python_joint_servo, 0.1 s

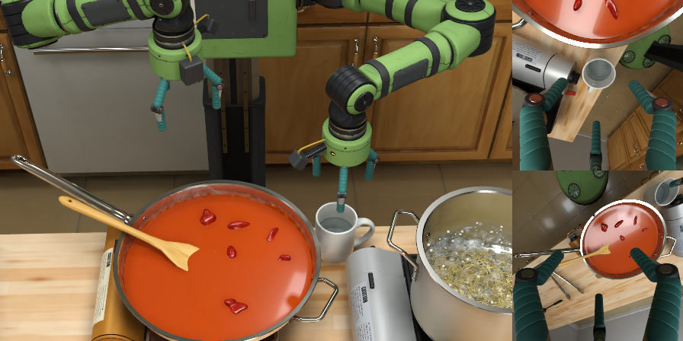R joints 111 24 -76 92 -69 111 -106, 433 -73 1301, 0 0 -100, 0 100 0, 102. L joints 100 50 -95 108 -83 91 21, 454 202 1123, 0 0 -100, -61 -79 0, 96. Torso joints 853. Camera 1436 43 2192, -69 0 -72, 2 100 -1
right.servo_j([1.931, 0.421, -1.320, 1.598, -1.206, 1.943, -1.854])
right.gripper.move(0.102)
left.servo_j([1.742, 0.865, -1.655, 1.889, -1.452, 1.582, 0.360])
left.gripper.move(0.096)
torso.move(0.853)

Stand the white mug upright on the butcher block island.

left.servo_j([1.700, 0.866, -1.718, 1.900, -1.509, 1.499, 0.515])
